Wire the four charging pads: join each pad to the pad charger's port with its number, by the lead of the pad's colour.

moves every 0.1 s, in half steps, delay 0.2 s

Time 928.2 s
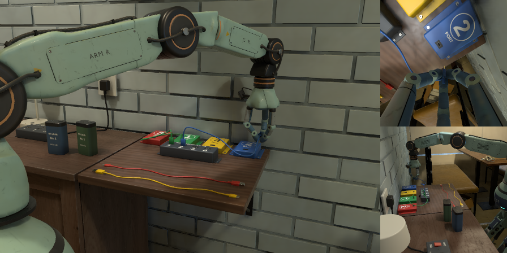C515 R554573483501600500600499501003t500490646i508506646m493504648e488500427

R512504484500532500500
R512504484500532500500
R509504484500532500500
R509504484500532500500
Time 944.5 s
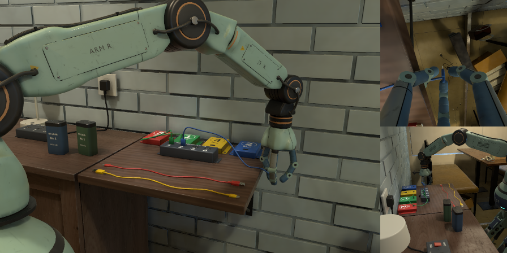C515 R560596459500600500554500416022t500481647i516509647m483510647e493495419

hold
hold
R500500500507500497500
R498502499515502493500
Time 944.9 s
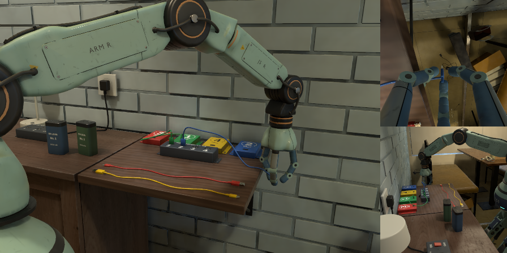C515 R560596459500600500555500416022t500481647i516509647m483510647e493495419

R498502496524504490500
R495500496531504488500
R495500496532504486500
R496502495532504486500
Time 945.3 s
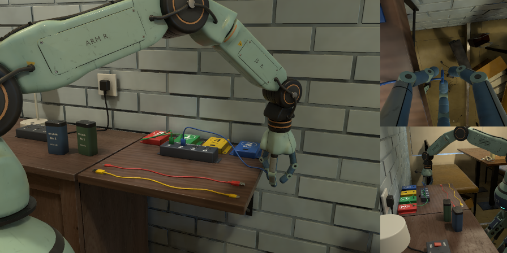C515 R560596459507598516553510416022t500481647i516509647m483510647e491486415

R498502496531504488500
R498502496527504490500
R497504498520504492500
R498502499515502493500
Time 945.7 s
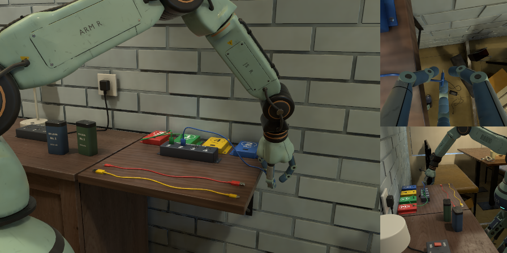C515 R559596459517591537552524418022t500481647i516509647m483510647e490480411

R501500498508500496500
hold
hold
hold
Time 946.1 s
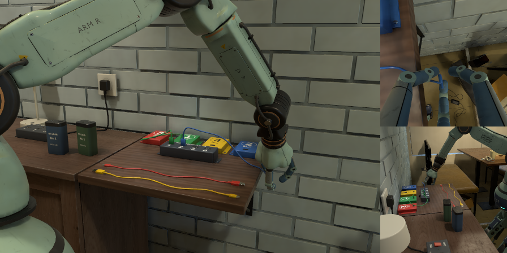C515 R559596458520588543552528419022t500481647i516509647m483510647e490479410

hold
hold
hold
hold
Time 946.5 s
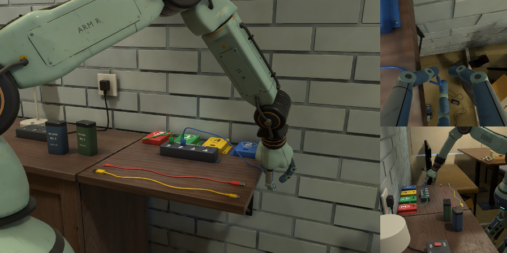C515 R559596458520588543552528419022t500481647i516509647m483510647e490479410

hold
R508500496
R516500492
R523500489
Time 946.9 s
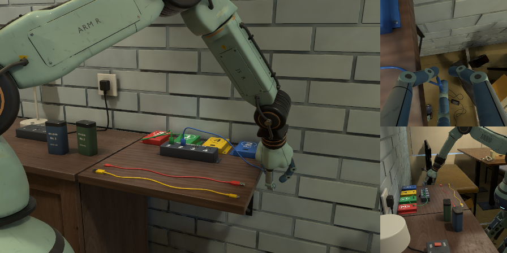C515 R560596458520588543552528419022t500481647i516509647m483510647e490479410

R525502489
R523500492499502502500
R514498498496504505500
R508492503491508509500
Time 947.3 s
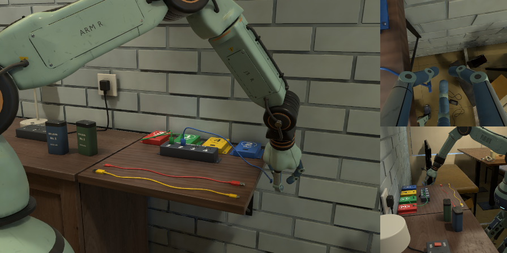C515 R565597456520588543552528419022t500481647i516509647m483510647e493481408

R506488505486510512500
R506484505485512514500
R505480506483512513500
R503478507482512514500
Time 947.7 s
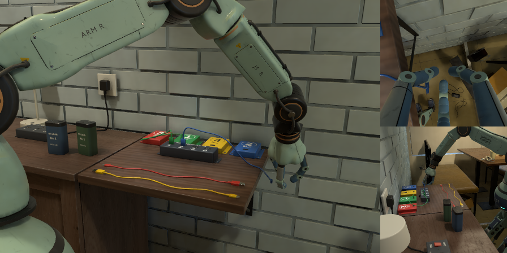C515 R567594456515593534544525413022t500481647i516509647m483510647e493483410

R503478507485512514500
R504482508485512514500
R503486507485514511500
R500490507484516508500
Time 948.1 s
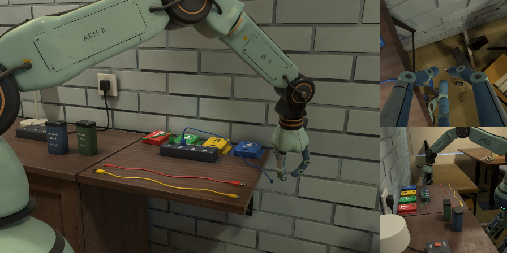C515 R567590458507597521533518407022t500481647i516509647m483510647e493487412

R497492508485518507500
R496494509485520507500
R496494509486518505500
R493496510488516506500
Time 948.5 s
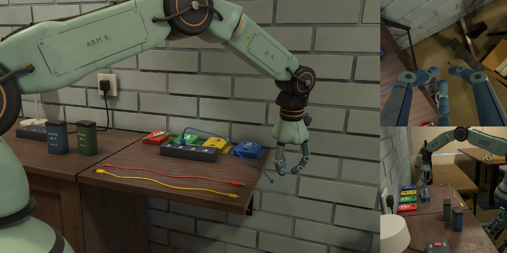C515 R567588459504599509519508402022t500481647i516509647m483510647e494491415

R494498508489516505500
R495498506490512503500
R495498506493508503500
hold
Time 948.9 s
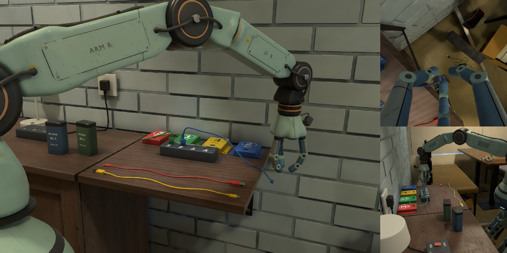C515 R565587460501600501508501400022t500481647i516509647m483510647e494496418

hold
hold
hold
hold
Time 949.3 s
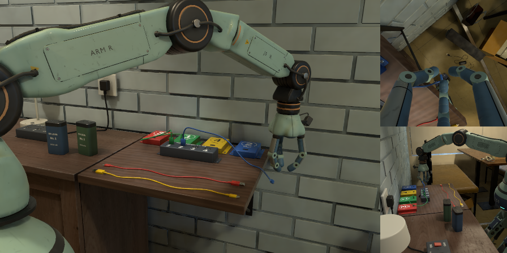C515 R565587461500600499506499400022t500481647i516509647m483510647e494497418

hold
hold
hold
hold
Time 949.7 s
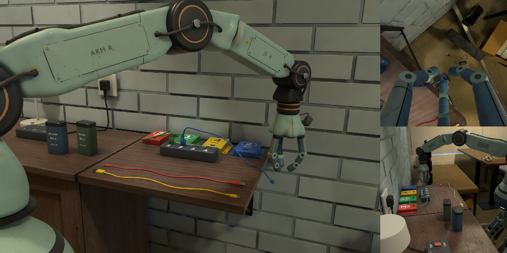C515 R565587461500600499506499400022t500481647i516509647m483510647e494497418

hold
hold
hold
hold
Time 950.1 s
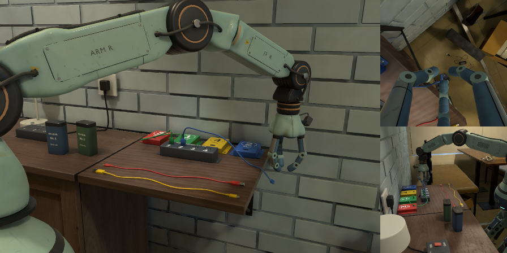C515 R565587461500600499506499400022t500481647i516509647m483510647e494497418

hold
hold
hold
hold
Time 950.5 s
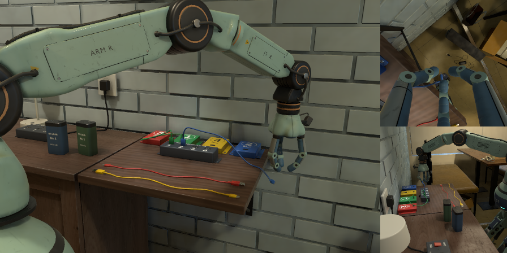C515 R565587461500600499506499400022t500481647i516509647m483510647e494497418

hold
hold
hold
hold
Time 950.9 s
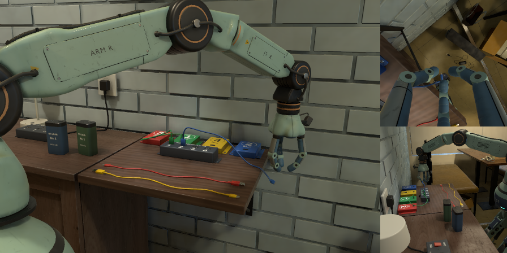C515 R565587461500600499506499400022t500481647i516509647m483510647e494497418

hold
hold
hold
hold
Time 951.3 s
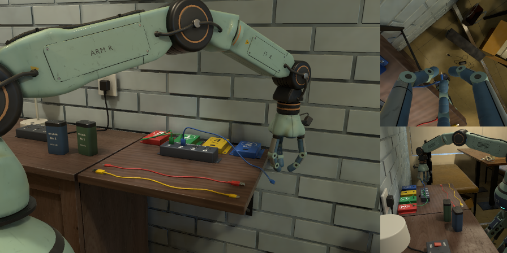C515 R565587461500600499506499400022t500481647i516509647m483510647e494497418

hold
hold
hold
hold
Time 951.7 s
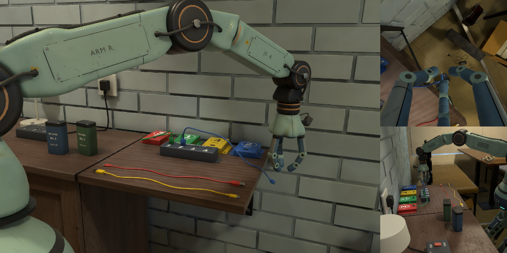C515 R565587461500600499506499400022t500481647i516509647m483510647e494497418

hold
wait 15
R494500495502502501500
R486502492503504500500
R481502489504504498500
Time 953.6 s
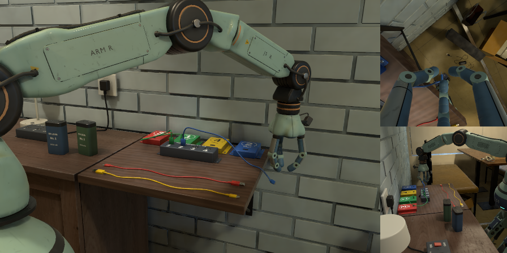C515 R564587460500600500506500400022t500481647i516509647m483510647e494496418

R477500488505504496500
R478500486507506497500
R479502488507506497500
R484502491505506496500
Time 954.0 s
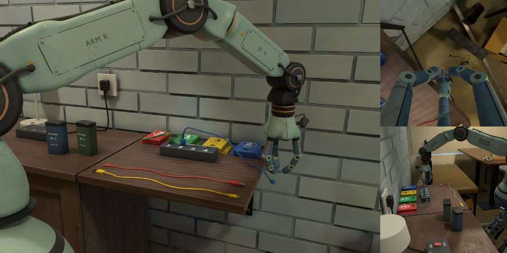C515 R560587458502600504502504400022t500481647i516509647m483510647e490487417

R487502493505506496500
R491504496506504499500
R495508496504504498500
R498514499
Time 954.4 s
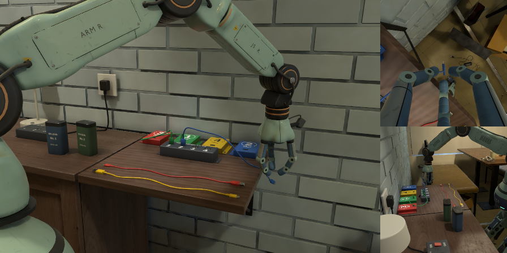C515 R557588456504600508498508400022t500481647i516509647m483510647e488482415

R499520502
R500522503
R500520500
R498518499
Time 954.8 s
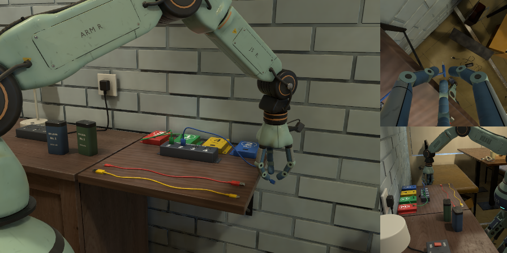C515 R557592457506599509497509400022t500481647i516509647m483510647e489483416

R498518499
R500514500
R500508500
R499504502m499499500
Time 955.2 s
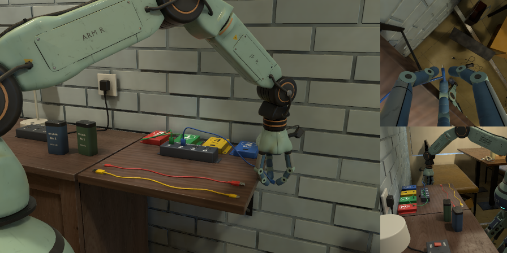C515 R557596456505599508497509400022t500481647i516509647m484510647e490485416

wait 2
Rt500506499i495497500m503496500
hold
Rt500506500m503497500
Rt500505500i495497500m504497500
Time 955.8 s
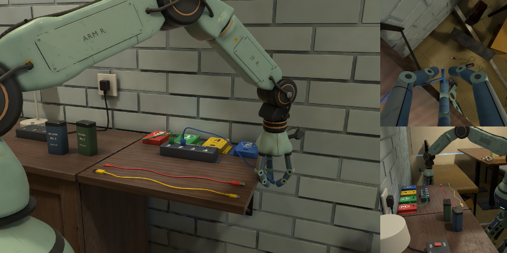C515 R557596456505599509497509400017t500484647i515508647m486509647e490485417

Rt500504500i495497500m504498500
Rt500505500i495497500m504497500
Rt500501499i497498498m502499499
Rt500505498i493496496m506497497
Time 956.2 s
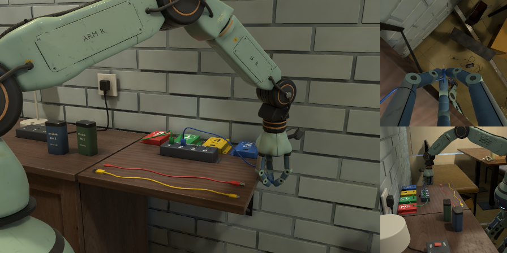C515 R556596456505599509497509400007t500489647i510506648m490506647e490485417

hold
Rm506497497
Rt500505498
hold
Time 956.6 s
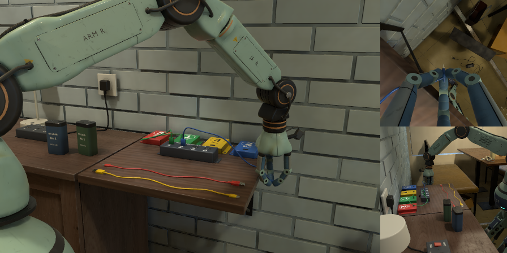C515 R557596456506599509497509400003t500491647i508506647m492505646e490485417

R501496498
R501488498499502502500
R504478501495502504500
R508470506492504504500
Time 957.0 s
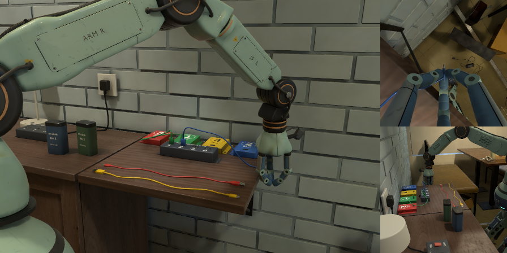C515 R557595456505600508497509400003t500491647i508506647m492505646e490485416

R512466511492506504500
R512466518495506504500
R512470524495508504500
R516474529495508504500
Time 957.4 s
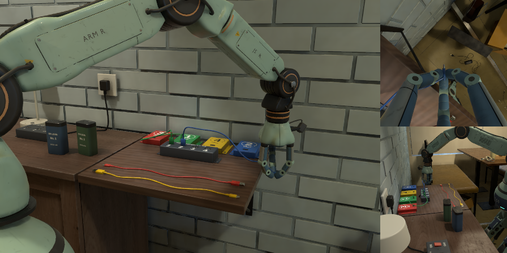C515 R559589458503600503493504400003t500491647i508506647m492505646e490487417

R515484531495508504500
R512500528496508505500
R510518524499506504500
R509532519501504506500
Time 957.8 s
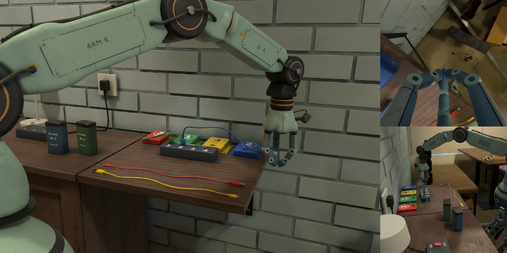C515 R561584464500600499487499401003t500491647i508506647m492505646e492496420

R506538512501504506500
R502536504
R500532497500500503500
R498524496
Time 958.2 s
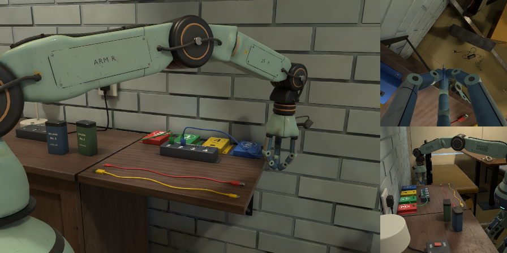C515 R563591467496600499483499401003t500491647i508506647m492505646e495508421

R499516494
R500506497
hold
hold
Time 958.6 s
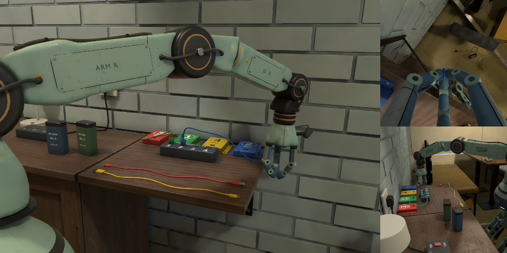C515 R562595466495600500483499401003t500491647i508506647m492505646e496510421

hold
Rt500503498m503498498
Rt500499499i500499498m499500499
Rt500493500i506502500m494503501
Rt500491500i508504500m492505501
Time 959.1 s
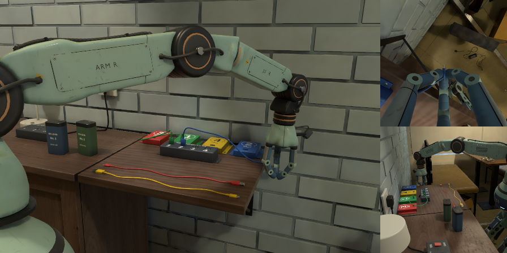C515 R562595466495600500483499401004t500490647i508506647m492505646e496510421

Rt500491500i508504501
Rt500495500i505502500
hold
hold
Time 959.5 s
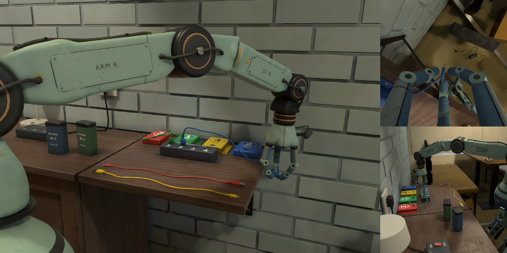C515 R562595466495600500483499401022t500481646i516510647m484509647e496510421

hold
Rt500501500
hold
hold
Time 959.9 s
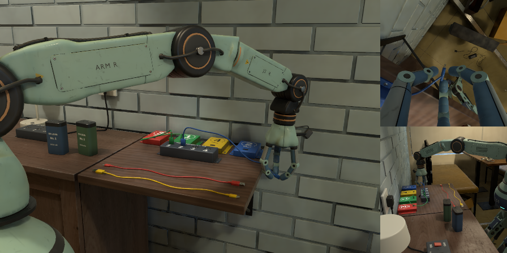C515 R562595466495600500483499401023t500480647i517509646m484509647e496510421

hold
hold
hold
hold
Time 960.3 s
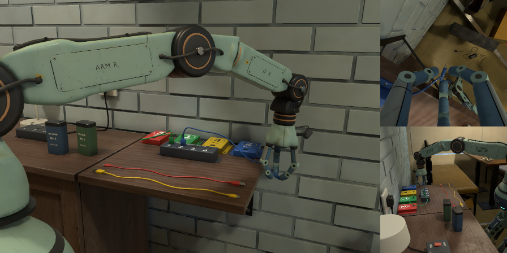C515 R562595466495600500483499401022t500481646i517509646m484509647e496510421

hold
hold
hold
hold
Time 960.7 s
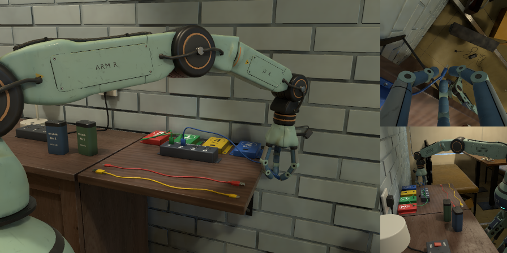C515 R562595466495600500483499401022t500481646i517509646m484509647e496510421

hold
hold
hold
hold
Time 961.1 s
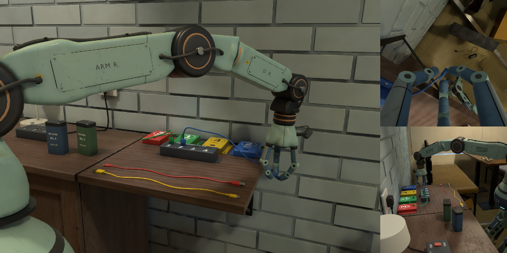C515 R562595466495600500483499401022t500481646i517509646m484509647e496510421

hold
hold
hold
hold
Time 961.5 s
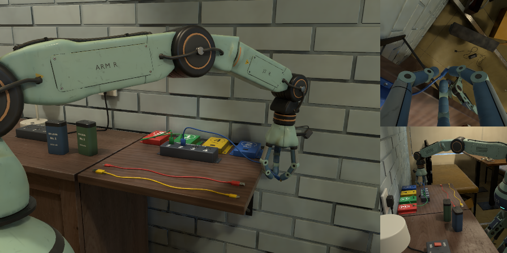C515 R562595466495600500483499401022t500481646i517509646m484509647e496510421

hold
hold
hold
hold
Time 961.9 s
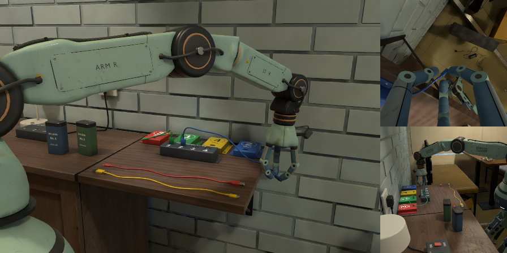C515 R562595466495600500483499401022t500481646i517509646m484509647e496510421

hold
hold
hold
hold
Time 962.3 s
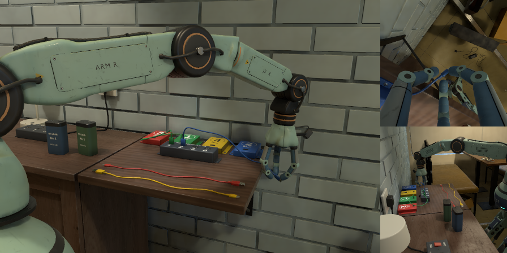C515 R562595466495600500483499401022t500481646i517509646m484509647e496510421

hold
hold
hold
hold
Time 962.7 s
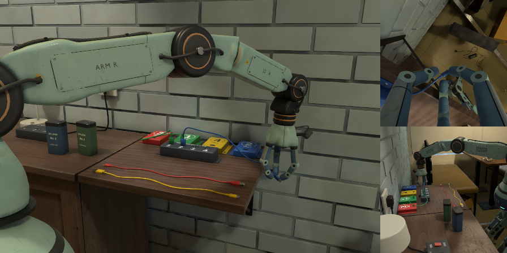C515 R562595466495600500483499401022t500481646i517509646m484509647e496510421

hold
hold
hold
hold
hold
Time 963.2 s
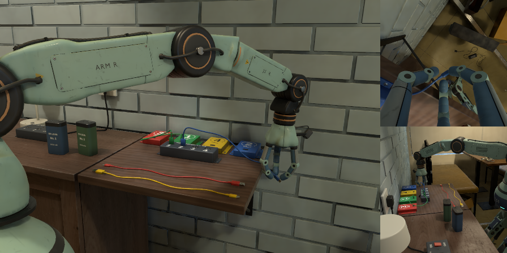C515 R562595466495600500483499401022t500481646i517509646m484509647e496510421

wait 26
R500498500
R500492500
R501484498
R503478500500500497500
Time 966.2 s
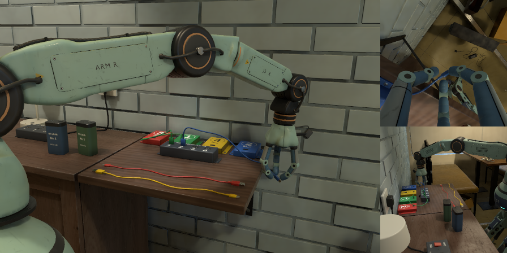C515 R562595466495600500483499401022t500481646i517509646m484509647e496509421

R503474500
R503476500501492498500
R501484498501484498500
R501490498500474497500
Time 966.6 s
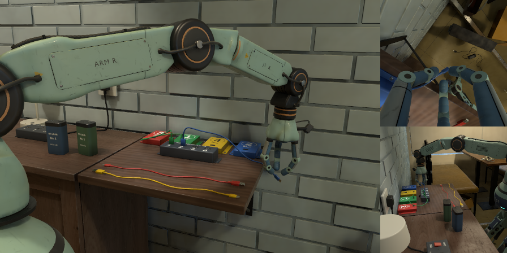C515 R563590466496600500484499401022t500481646i517509646m484509647e495505420

R503490500500466497500
R501492498501464498500
R500492497501464498500
R498494499501462498500
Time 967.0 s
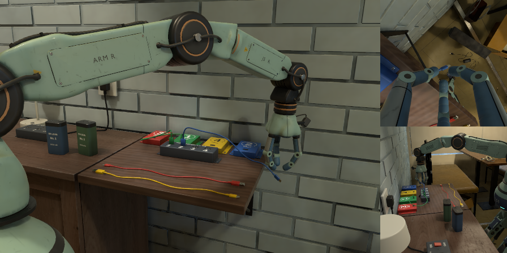C515 R563588466498600499506499400022t500481646i517509646m484509647e494503420

R500494500501462498500
R501496498500462497500
R500498497500462497500
R498500499500464500500
